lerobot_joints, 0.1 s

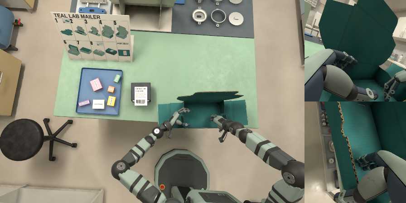R joints 136 0 23 106 10 -15 -25, 473 -71 891, -26 -20 -94, 77 54 -33, 75, tips 15 2 105, 17 89 104, 3 90 105, -11 90 103. L joints 71 63 72 107 -29 -11 -36, 506 112 942, 4 -99 -17, -97 1 -25, 64, tips 17 -2 105, 18 -78 105, 4 -79 105, -10 -80 102. Torso joints 689. Base. Camera 404 333 1964, 18 0 -98, 6 -100 1
{"right_j1.pos": 136.5, "right_j2.pos": -0.4, "right_j3.pos": 22.6, "right_j4.pos": 106.5, "right_j5.pos": 9.7, "right_j6.pos": -14.5, "right_j7.pos": -24.5, "right_grip.pos": 94, "right_thumb_x.pos": 14.6, "right_thumb_y.pos": 1.7, "right_thumb_z.pos": 104.7, "right_index_x.pos": 17.4, "right_index_y.pos": 89.2, "right_index_z.pos": 104.2, "right_middle_x.pos": 3.0, "right_middle_y.pos": 90.4, "right_middle_z.pos": 104.8, "right_ring_x.pos": -10.9, "right_ring_y.pos": 90.0, "right_ring_z.pos": 102.7, "left_j1.pos": 70.6, "left_j2.pos": 62.9, "left_j3.pos": 72.2, "left_j4.pos": 107.1, "left_j5.pos": -28.9, "left_j6.pos": -11.5, "left_j7.pos": -35.9, "left_grip.pos": 79, "left_thumb_x.pos": 17.4, "left_thumb_y.pos": -1.7, "left_thumb_z.pos": 104.9, "left_index_x.pos": 17.6, "left_index_y.pos": -78.0, "left_index_z.pos": 105.2, "left_middle_x.pos": 3.6, "left_middle_y.pos": -78.5, "left_middle_z.pos": 105.3, "left_ring_x.pos": -10.4, "left_ring_y.pos": -79.6, "left_ring_z.pos": 102.4, "t1.pos": 689.0, "forward.pos": 0.0, "left.pos": 0.0, "turn_left.pos": 0.0}

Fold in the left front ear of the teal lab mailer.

{"right_j1.pos": 135.1, "right_j2.pos": -0.9, "right_j3.pos": 22.2, "right_j4.pos": 105.4, "right_j5.pos": 9.9, "right_j6.pos": -16.3, "right_j7.pos": -24.8, "right_grip.pos": 94, "right_thumb_x.pos": 14.5, "right_thumb_y.pos": 3.3, "right_thumb_z.pos": 104.9, "right_index_x.pos": 17.4, "right_index_y.pos": 89.4, "right_index_z.pos": 104.3, "right_middle_x.pos": 3.2, "right_middle_y.pos": 92.1, "right_middle_z.pos": 105.8, "right_ring_x.pos": -11.1, "right_ring_y.pos": 90.7, "right_ring_z.pos": 102.4, "left_j1.pos": 69.8, "left_j2.pos": 61.7, "left_j3.pos": 72.0, "left_j4.pos": 104.9, "left_j5.pos": -29.9, "left_j6.pos": -14.1, "left_j7.pos": -36.3, "left_grip.pos": 69, "left_thumb_x.pos": 12.5, "left_thumb_y.pos": -5.7, "left_thumb_z.pos": 104.9, "left_index_x.pos": 17.6, "left_index_y.pos": -72.0, "left_index_z.pos": 105.2, "left_middle_x.pos": 3.6, "left_middle_y.pos": -73.5, "left_middle_z.pos": 105.3, "left_ring_x.pos": -10.4, "left_ring_y.pos": -75.6, "left_ring_z.pos": 102.4, "t1.pos": 688.1, "forward.pos": 0.0, "left.pos": 0.1, "turn_left.pos": 0.0}
